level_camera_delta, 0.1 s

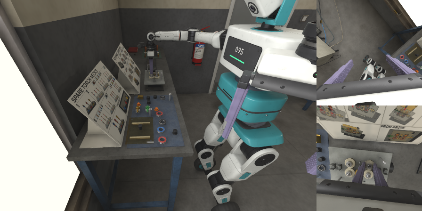R -50 448 1080, 0 100 0, -1 0 100, 30. L 205 219 173, 0 100 0, -84 0 55, 128. Base. Camera 542, 0 59 81, 100 -1 0

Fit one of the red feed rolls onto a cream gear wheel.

R500498500500500500506 L500500500500500500500 B500500500
